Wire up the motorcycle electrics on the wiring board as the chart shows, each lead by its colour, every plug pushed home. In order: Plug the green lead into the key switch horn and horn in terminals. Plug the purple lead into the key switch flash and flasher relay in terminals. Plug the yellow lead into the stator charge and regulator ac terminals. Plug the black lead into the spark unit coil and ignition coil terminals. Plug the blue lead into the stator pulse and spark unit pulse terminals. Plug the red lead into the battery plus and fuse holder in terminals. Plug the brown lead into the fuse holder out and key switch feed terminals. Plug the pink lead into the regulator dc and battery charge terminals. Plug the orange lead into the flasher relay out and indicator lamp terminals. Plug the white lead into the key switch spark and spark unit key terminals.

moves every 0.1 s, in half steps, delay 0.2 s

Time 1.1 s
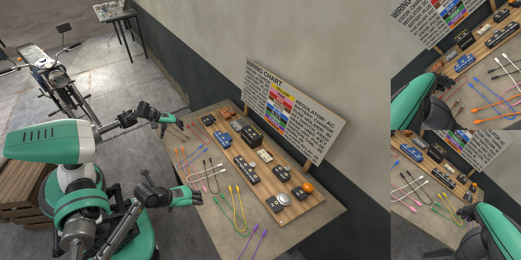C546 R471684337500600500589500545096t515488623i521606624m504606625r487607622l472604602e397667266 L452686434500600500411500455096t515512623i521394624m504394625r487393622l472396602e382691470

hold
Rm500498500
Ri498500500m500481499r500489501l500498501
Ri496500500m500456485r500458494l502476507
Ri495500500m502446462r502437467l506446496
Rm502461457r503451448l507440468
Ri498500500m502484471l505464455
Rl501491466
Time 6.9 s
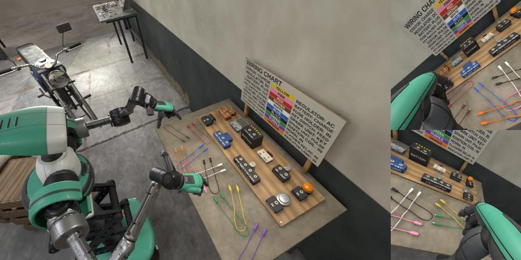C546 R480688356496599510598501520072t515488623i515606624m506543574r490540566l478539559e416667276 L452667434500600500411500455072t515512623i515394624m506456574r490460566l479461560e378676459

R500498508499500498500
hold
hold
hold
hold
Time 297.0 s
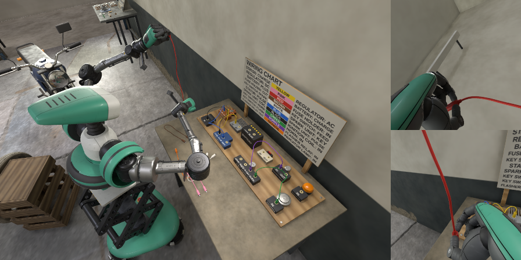C546 R465691493465573558580492559002t518533607i519557609m507544565r491540558l478540553e487672369 L462588502593499537477577559000t517464605i519443607m506455563r489457556l478458551e334637513

Rt500497500i499503500
Rt500495501i500507500m500500504r500500502l500500502
Rt500497500m500500506r500500504l501499503
Rm500500506r500499504l501498503
Ri499501499m500500504l501499503
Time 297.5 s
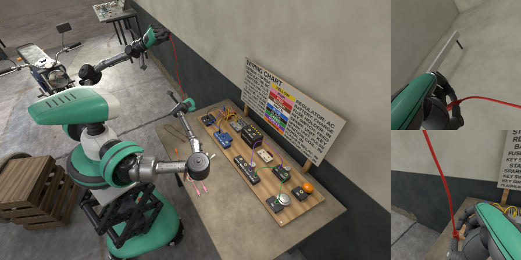C546 R465691493465573558580492559011t518528607i518565608m507543569r491540561l478540555e487672369 L462588502593499537477577559000t517464605i519443607m506455563r489457556l478458551e334637513

Rt499500500m500500503r500500502
Rr500500502
Rl500500501
Rr499500502l500500501
hold
Rr500501501l500501501
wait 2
R498500499497500505500
R496502499495500511500
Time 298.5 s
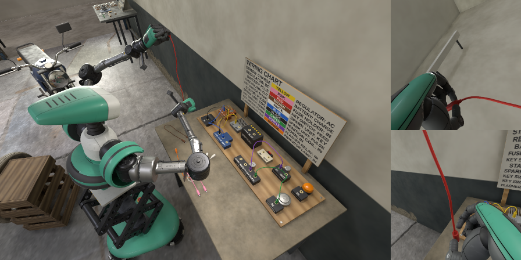C546 R465691493465573558580492559012t517528607i517566607m507543574r490540566l479539559e487672369 L462588502593499537477577559000t517464605i519443607m506455563r489457556l478458551e334637513

R496502499495500511500
R498502499496500507500
R498500499497500503500
Lt502487495i504518485
hold
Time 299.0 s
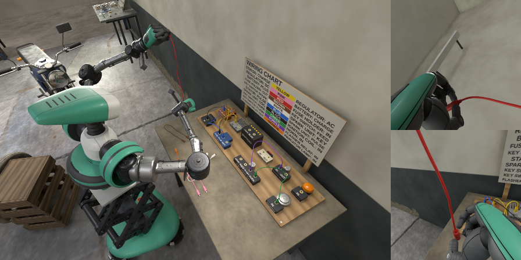C546 R464692493460573556581499559012t517528607i517566607m507543574r490540566l479539559e487672370 L462588502593499537477577559000t517464605i519443607m506455563r489457556l478458551e334637513

hold
hold
R501498502t500505500i500495501
hold
Ri501495500
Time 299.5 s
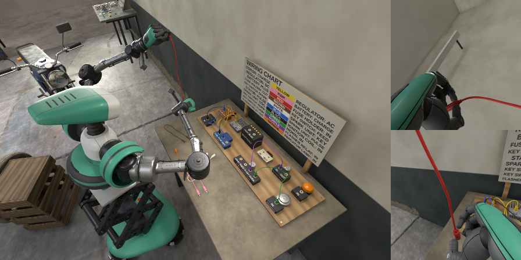C546 R464692493460573555581500559012t517528607i517566607m507543574r490540566l479539559e487672370 L462588502593499537477577559000t518464606i519444607m506455563r489457556l478458551e334637513

Ri501494500
Ri501494500
Rt500502500i500494500
Rt501502498i501497497
Rt502510494i502491493m500500498r500500497l500500498
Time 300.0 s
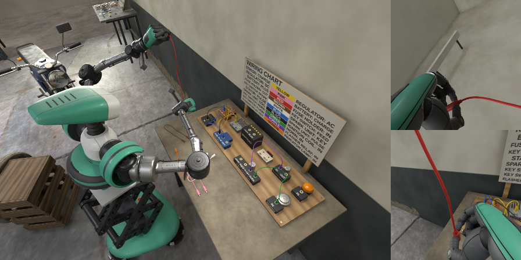C546 R464692493460573555581500559003t517533607i519558609m507543574r490540566l479539559e487672370 L462588502593499537477577559000t518464606i519444607m506455563r489457556l478458551e334637513

Rt502516490i503485489m500500497
Rt502517490i504484489m500500497r500500497l501500497
Rt502519489i504482488m500500497r500500497
Rm500500497l501501498
Rm500500497r500500497l500500498
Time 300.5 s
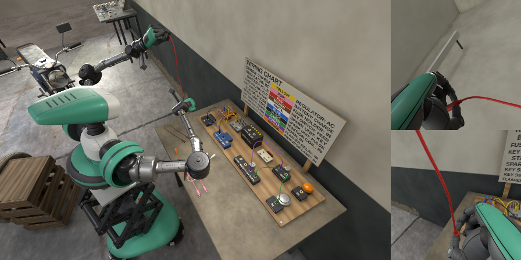C546 R464692493460573555581500559001t518534606i519557608m507543571r490540563l479539557e487672370 L462588502593499537477577559000t518464606i519444607m506455563r489457556l478458551e334637513

R501494498501500498500m500500497l500500498 L498504499498500501500
R502486499502500492500m500500497r499500497l500500498 L496512501492502500500
R505474497506502487500 L495526503482502497500
R505464495507502481500t501518489m500500497r500501498l500501498 L495538505474504497500
R508454492509504475500 L493552504466506495500
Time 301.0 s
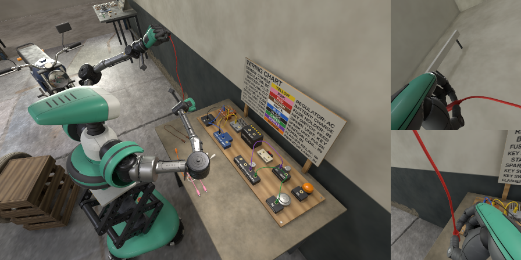C546 R465691493461573556581498559001t518534606i518557608m507544566r490540559l479540554e487671370 L461589502593501536477578558000t518464606i519444607m506455563r489457556l478458551e334638513

R513446491513504468500e499480489 L490562506458508495500e491552516
R513438489514504464500m500501499r499501499l500501499e500478485 L490576508452508493500e491558518
R514432485515504460500e498480483 L488580505446508494500e493564519
R515432483515504459500e500486485 L488590507444508493500e492572512
R516432488518504457500r500502499e499488487 L488590507444508493500e491568510
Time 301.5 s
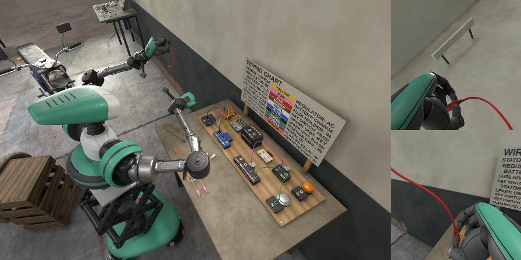C546 R468679491480575564579474556001t518534606i518557608m507544563r490541557l479541552e487667368 L459603503595507530483594531000t518464606i519444607m506455563r489457556l478458551e332649517

R518432488517504459500 L490592508444510493500e492566506
R516432488517504459500 L491588504442510493500e493564504
R514432487518506457500 L493588502442510493500e496558501
R511434489518506457500 L496590499443508495500
R511428491517504459500 L500588494443508495500
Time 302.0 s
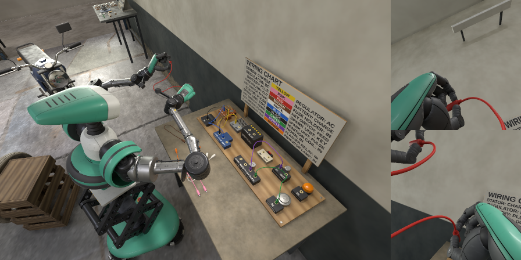C546 R473661488509567574565440547001t518534606i518557608m507545563r490543556l478542551e486664364 L456625504598512517490598483000t518464606i519444607m506455563r489457556l478458551e330667520

R510428492515504459500 L503588488444510493500
R509430496515504459500 L508586486444510493500e517554492
R506432502518504457500 L512586485444510493500e519552491
R501432502518504457500 L515586481444508493500e524554488
R497432503517506459500 L518588480443508495500e525558484
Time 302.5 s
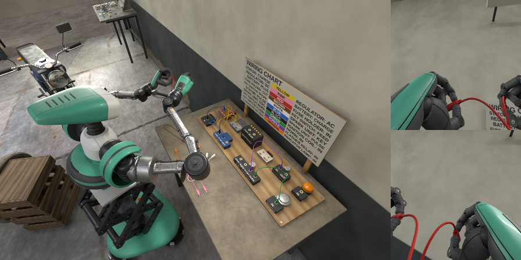C546 R477643486533547582539414534001t518534606i518557608m507545563r490543556l478542551e486663363 L456648502599511503493579439000t518464606i519444607m506455563r489457556l478458551e331681519

R496430507517506459500 L519586476443510495500e524560480
R493432511518504457500 L519588476444510493500e520574470
R492432512518504457500 L519584476446508494500e520590458
R493430511517504459500 L520578479448508494500e516596448
R492430512517504459500e500490523 L518568480456506494500e511586445
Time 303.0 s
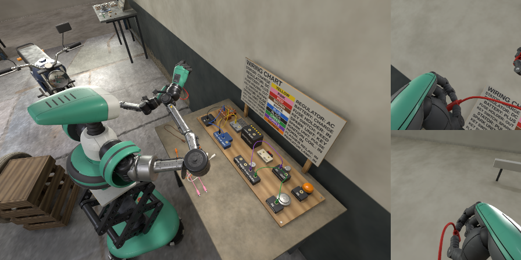C546 R477623488550516585502402517001t518534606i518557608m507545563r490543556l478542551e486661368 L461672496599502490490536407000t518464606i519444607m506455563r489457556l478458551e338702512

R492430512518504457500e498490522 L512558485462506496500e504572447
R492430514518504457500e499492527 L509544488472504497500e502554455
R494432515517504459500e498494529 L506532491480504499500e501540465
R494432513517504459500 L503518495488502499500
R495438511515504460500
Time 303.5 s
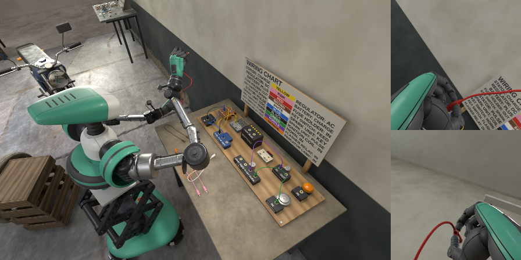C546 R476604492554484583467406503001t518535606i519556608m507545563r490543556l478542551e486658374 L465687492599494485485503401000t518464606i519444607m506455563r489457556l478458551e339718500

R495446509513504466500
R494454509512502472500 Lt502485494i504517486
R494466507510502480500
R497476503506500485500
R498486499505500491500
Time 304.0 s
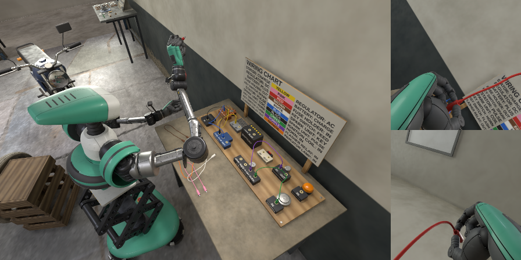C546 R474590494549461578442419495000t517535605i519556608m507545563r490543556l478542551e485658380 L465688491599493485485500401000t518464606i519444607m506455563r489457556l478458551e339720498

R501492498
L501500498
hold
hold
Lt501489495i503513490
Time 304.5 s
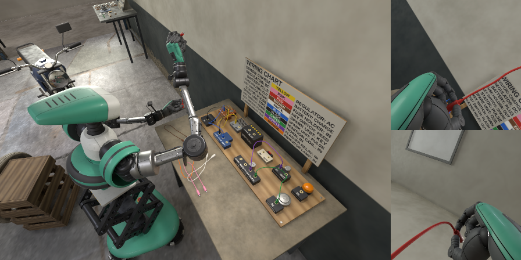C546 R474586495546455576436423493000t517535605i519556608m507545563r490543556l478542551e485657382 L466688491599493485485500401000t519464606i519444607m506455563r489457556l478458551e339720499

Lt500496499i501505497
Rt502516491i504482487 Lt500501500i500499500e499510489
Lt500501500
Lt500502500i500498500
Li500498500
Lt500505500i499493500m500501502r500501501l500501501
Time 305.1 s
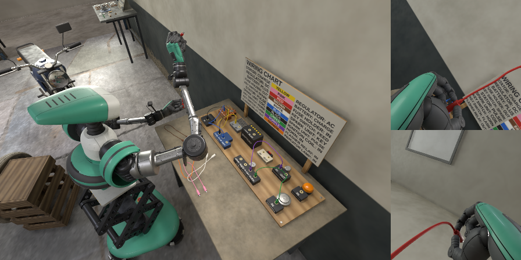C546 R474586495546455576436423493000t517535605i519556608m507545563r490543556l478542551e485657382 L466689491599493485485500401003t518466607i519442607m506455563r489457556l478458551e339721497

Lt499507499i498492500m500501505r500501502l500500503
Li499494500m500502507r500502506l500501504
Lt499502500m500501507r500501504l501502506
Lm500500506
Lr500500502l500500502e500506494
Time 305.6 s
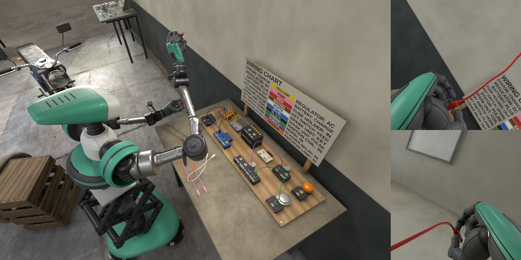C546 R474586495546455576436423493000t517535605i519556608m507545563r490543556l478542551e485657382 L466689491599493485485500401013t518473606i517434607m506457568r490459559l478459554e339721497

L498498501l500500502
L491500502r500500502e491514487
L485500502r500500502e485514486
L479500501500500506500r500500502l501501501e484510491
L479498503502500515500r500500502e485494508
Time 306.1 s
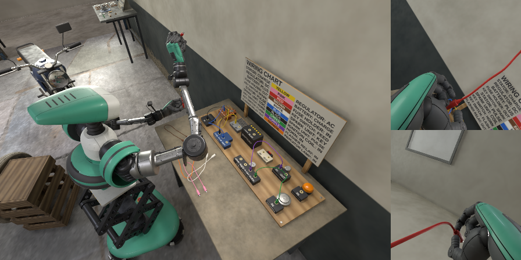C546 R474587495546455576436423493000t517535605i519556608m507545563r490543556l478542551e485657382 L465689491599493485485500401014t517473606i517433607m506457574r490459563l478460559e338723495

L482500504504500524500
L487498503504500530500
L489498501507500537500
L487500501507500543500
L487500503508500548500e527450538
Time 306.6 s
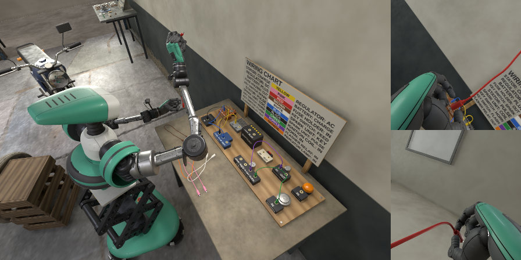C546 R474586495546455576436423493000t517535605i519556608m507545563r490543556l478542551e485657382 L460689492598511485485499401014t517473606i517433607m506457574r490460566l479461560e337718500

L487500503509500552500
L487500503510500555500
L489502501508500554500
L491500502506500547500
L494498500506502539500e539452517
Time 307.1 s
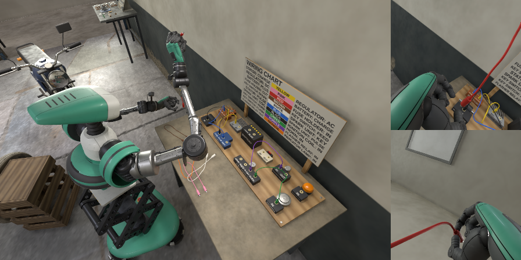C546 R474586495546455576436423493000t517535605i519556608m507545563r490543556l478542551e485657382 L456691493585552487485500401014t517473606i517433607m506457574r490460566l479461560e346707507

L494498500505500528500
L494498500503500519500
L496500499501500511500
L500498500
hold
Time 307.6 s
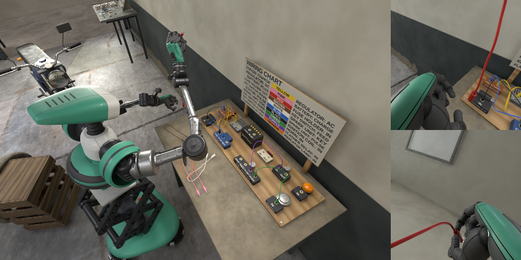C546 R474586495546455576436423493000t517535605i519556608m507545563r490543556l478542551e485657382 L454692493568572489485499401014t517473606i517433607m506457574r490460566l479461560e353700510

hold
hold
hold
L517498505510500503500
L535496507517500507500
L546496504515500506500
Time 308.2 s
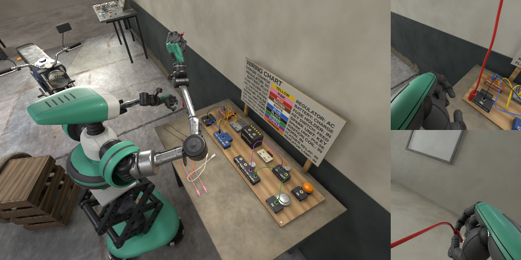C546 R474586495546455576436423493000t517535605i519556608m507545563r490543556l478542551e485657382 L455692493567574491485501401014t517473606i517433607m506457574r490460566l479461560e354699509

L544498499507500504500e537482493
L534500497
Rt503516492i504482486 L524500496
hold
L504498499
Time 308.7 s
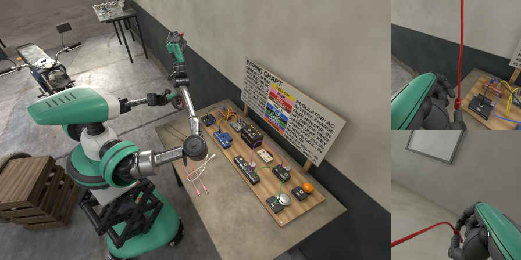C546 R474587495546455576436423493000t517535605i519556608m507545563r490543556l478542551e485657382 L465692494564577496485507401014t517473606i517433607m506457574r490460566l479461560e363695508

hold
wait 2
L498498499t500495500i500504501
L496498499
Li500505500
L499500498i501506500
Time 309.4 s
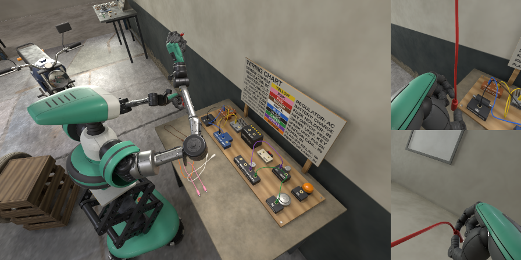C546 R474586495546455576436423493000t517535605i519556608m507545563r490543556l478542551e485657382 L465692494564577496485508401009t517470607i517436608m506457574r490460566l479461560e363695508

Lt500499500i501506500
Lt501498500i501505500
Lt500497500i500506500
Lt500499500i500501500
Lt500494496i501507495m500500499r500500499l500500498
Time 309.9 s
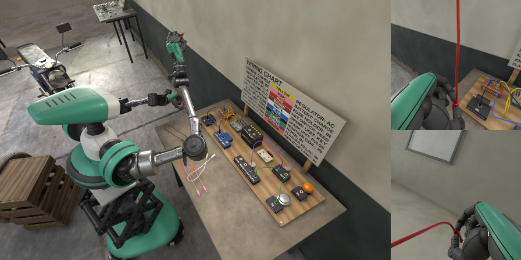C546 R474586495546455576436423493000t517535605i519556608m507545563r490543556l478542551e485657382 L465692494564577496485507401003t518467607i518443609m506457574r490460566l479461560e363695508

Lt502487492i503513490m500500497r500500497l501500497
Lt502482489i504517487
Lt502483490i504517488m500500497r500500497l501499497
Lt502481490i504519488m500500497r500500497
Lm500500497l500500498
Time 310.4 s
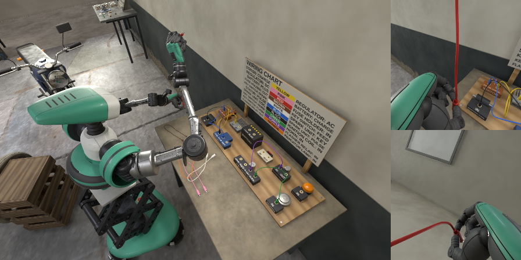C546 R474586495546455576436423493000t517535605i519556608m507545563r490543556l478542551e485657382 L465692494564577496485507401001t518466606i519443608m506457571r490460563l479461557e363695508

Lt502481489m500500497r500499497l500500498
hold
Lt502481488m500500497r500499497l500499498 B501498496
B504491484
B509481467
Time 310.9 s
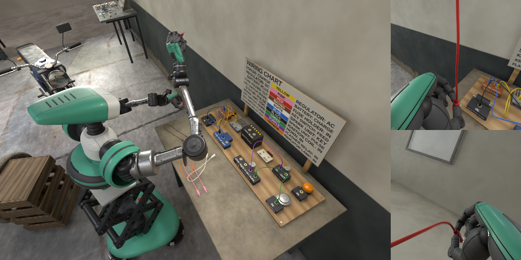C546 R474586494546455576436423493000t517535605i519556608m507545563r490543556l478542551e485657381 L465692493564577496485507401001t518466607i518444609m506456566r490459558l479460553e364695507

R510500494500500500500 L507500496502500501500m500499498r500499498l500499498 B513471450
B515464438
R510502492 L508502494 B516460431
B516460430
B515463435
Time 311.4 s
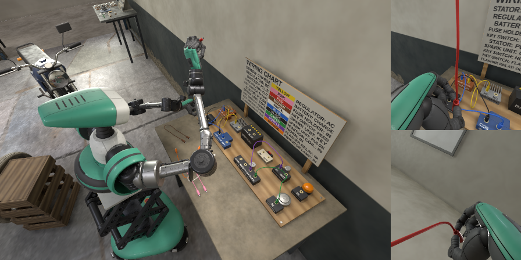C546 R501587472557455569436423503000t517535605i519556608m507545563r490543556l478542551e493657362 L492692472563577487470508405002t518466607i518444609m506455563r490458556l478459551e388695503

B513469445
B510478460
B506488478
hold
hold
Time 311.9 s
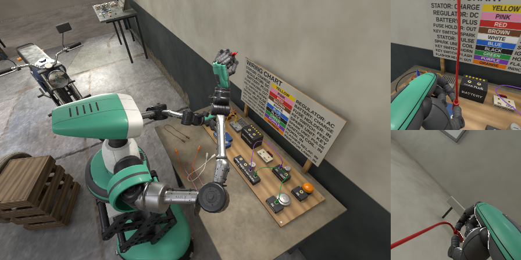C546 R529587436569455556438423515000t517535605i519556608m507545563r490543556l478542551e499657327 L520692438559577475452508412002t518466607i518444609m506455563r490458556l478459551e428695487

hold
hold
hold
hold
hold
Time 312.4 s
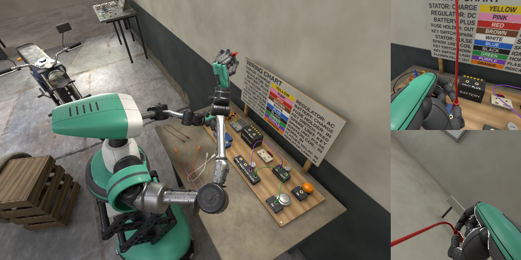C546 R528587436569455556438423515000t517535605i519556608m507545563r490543556l478542551e500657327 L519692438559577475452508413002t518466607i518444609m506455563r490458556l478459551e428695486

hold
hold
hold
L501492498
Rt503516493i505481485 L502484501
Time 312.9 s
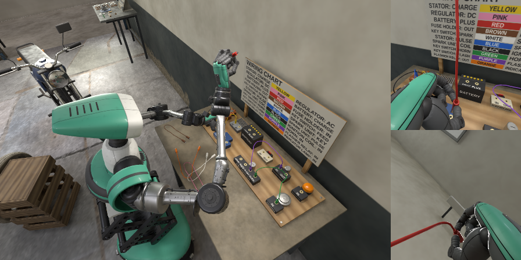C546 R528587437569455556437423515000t517535605i519556608m507545563r490543556l478542551e500657327 L519692439559577475452508413002t518466607i518444609m506455563r490458556l478459551e428695487

L514484504500502500500
R500500500 L529492508498506499500
R505510495502500507500 L544504512496510499500
R513522491507500514500 L554514515496512499500
R521536483512500524500 L564520515496512499500
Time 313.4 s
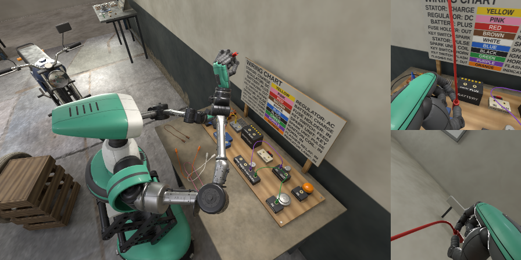C546 R528587437569455556438423515000t517535606i519555608m507545563r490543556l478542551e500657327 L523690440558576473450507414002t518466607i518444609m506455563r490458556l478459551e429694486

R527544478515502529500 L574522516496514499500e508496492
R530552475517502536500 L584528519495516497500e513494489
R534554474517502538500 L591530523495518497500
R534558474519502538500e499524489 L595536526495518497500
R534556472519502536500 L592534527495516497500
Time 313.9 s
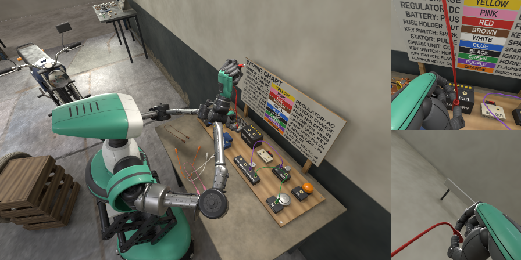C546 R535599431580469551461408505000t518535606i519555608m507545563r490543556l478542551e500664324 L544696444554575461438504421002t518466607i518444609m506455563r490458556l478459551e433694483

R532558473519502538500 L576538525497512497500
R534556472517502538500 L558542522499508498500
R536554473517502538500 L542542520
R534552472519502538500e498516493 L531538515
R534554472519502538500 L520530510t501481489i504519486r500499500
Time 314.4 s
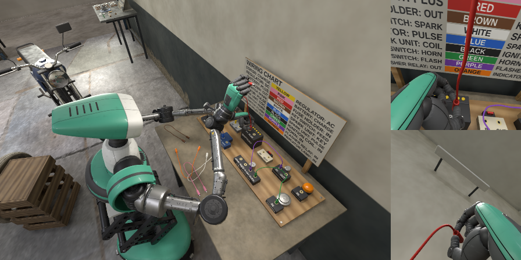C546 R545614424588489547493401490000t517535606i519555608m507545563r490543556l478542551e499671322 L561706450551573454431503428002t518466607i518444609m506455563r490458556l478459551e439692475

R534554472517502538500 L511520505
R536554473517502538500 L505510503
R537554471519502538500 L502504501
R539554469519502538500e497510489
R537554471517502538500
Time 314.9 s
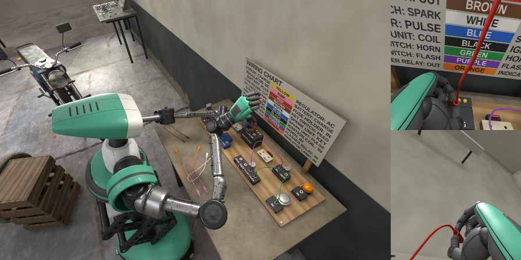C546 R554629417588512546526407474000t518535606i519555608m507545563r490543556l478542551e498675320 L565711451551573454431503428001t517466607i519444609m506455563r490457556l478459551e440692472

R536554473517502538500
R534554472519502538500
R534556472519502538500
R536560473517502538500e493508486
R535562476517502538500
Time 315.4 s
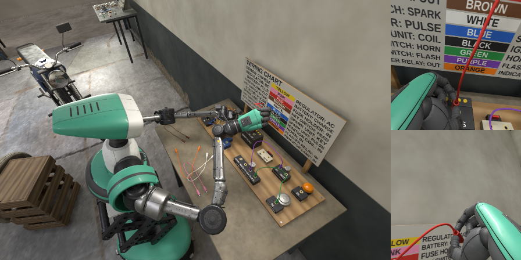C546 R563644410581533549554426460000t518535606i519555608m507545563r490543556l478542551e497678317 L565711451551573455431503428001t516466606i519444609m506455563r490457556l478459551e440692473

R532568482517502538500
R526576495517502538500
R523586506517502538500e500520508
R516596519517500536500e500522515
R509606527516502533500e501528521
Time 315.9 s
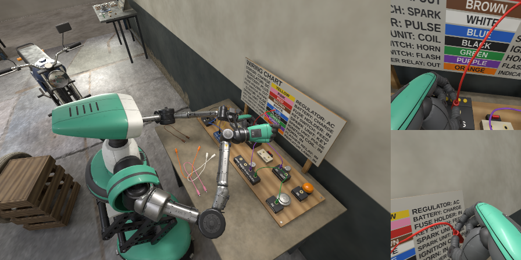C546 R570661407570548553572450451000t518535606i519555608m507545563r490543556l478542551e496681316 L565711451551573455431503428001t515466606i519444609m506455563r490457556l478459551e440692472

R502608538514502531500e500534529
R499608543513500528500e499536533
R496606546514500526500e499536535
R495606548512500526500e498536537 Lt505483490i504519485
R496604546510500523500e496536538
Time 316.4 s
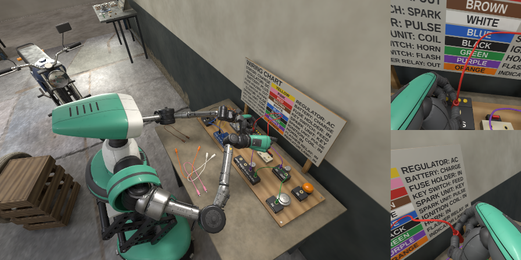C546 R571691417554559561582481445000t518535606i519555608m507545563r490543556l478542551e496690324 L565711451551573455431503428001t515465606i519444609m506455563r490457556l478459551e440692472

R501600542509502519500e494532538
R510590534507502512500
R518580526504500507500
R524564517
R522552512499500502500t502519489i504482488
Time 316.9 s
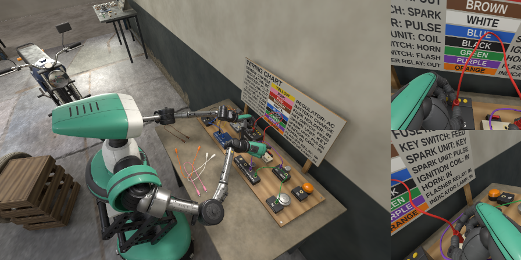C546 R573716427545561565583498444000t518535606i519555608m507545563r490543556l478542551e495699333 L565711451551573455431503428002t518466607i518444609m506455563r490457556l478459551e440692473

R517534507
R511522505
R506512502
hold
hold
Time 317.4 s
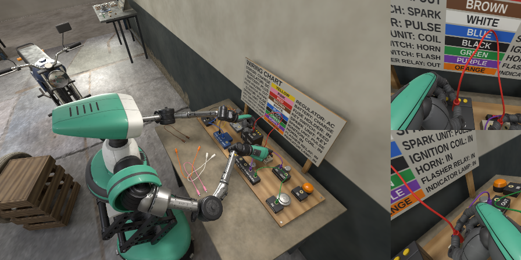C546 R576725429545562565583498444000t517535606i519555608m507545563r490543556l478542551e494701337 L565711451551573455431503428002t519466607i518444608m506455563r490457556l478459551e440692473

hold
R506504508 L506504493501500498500
R510508515501500502500 L513508489503500495500
R508510515 L510512492
R505506505502500501500 L504510499
R502506501 L500508500
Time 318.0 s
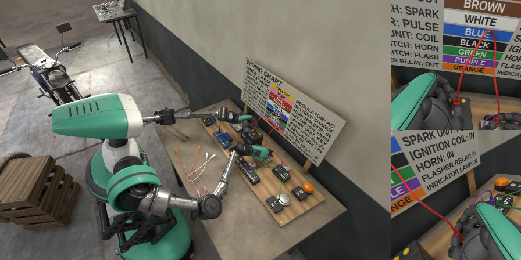C546 R578726430544562565583499444000t517535606i519555608m507545563r490543556l478542551e494701339 L566712450552572455431505428002t519466607i518444608m506455563r490457556l478459551e441692471

R500506500 L499506498
R500508500 L498508499
R498510499e501498498 L498508499
hold
L500504500
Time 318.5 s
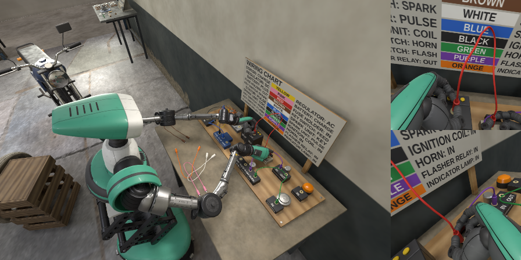C546 R578728431544562565583500444000t517535606i519555608m507545563r490543556l478542551e493702340 L566714450553572456431506428002t519466607i518444608m506455563r490457556l478459551e441693470

hold
Lt499481489
hold
L499502498
hold
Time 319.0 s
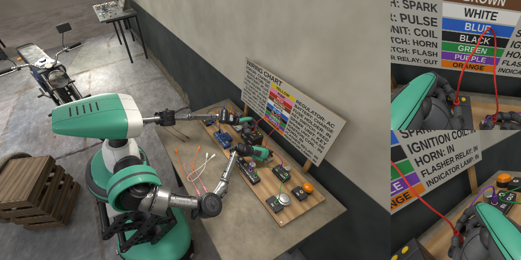C546 R578728431544562565583500444000t517535606i519555608m507545563r490543556l478542551e494701340 L567715450553572456431506428002t519466607i519444608m506455563r490457556l478459551e441693470

R499502498498500501500
R497502495495500505500
R495504495492500506500
R496504493490500508500
R496506493488500507500
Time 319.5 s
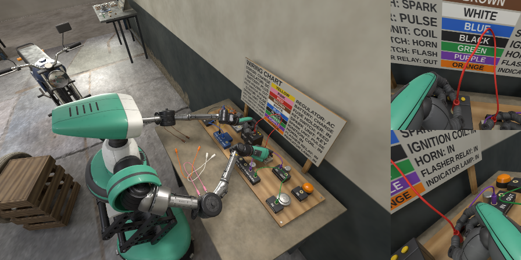C546 R578728431543564564583500444000t517535606i519556608m507545563r490543556l478542551e494701340 L567715450553572456431506428002t519466607i518444608m506455563r490457556l478459551e441693470

R497508495490502508500
R497514495492502506500
R497518495
R497520495
R497524495
